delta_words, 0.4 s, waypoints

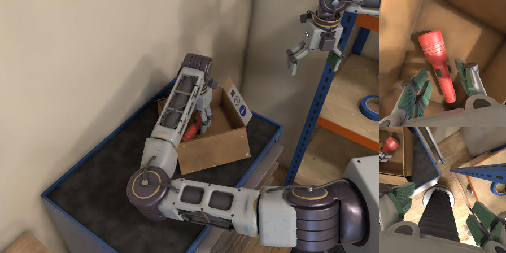R 356 682 846, 0 100 0, 99 0 16, 112. L 29 918 853, 0 100 0, 86 0 -51, 61. Camera 966, 1 74 67, 100 -1 0

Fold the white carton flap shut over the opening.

R right 0 tipaway 0 L left 1 up 50 tipaway 0 open 6
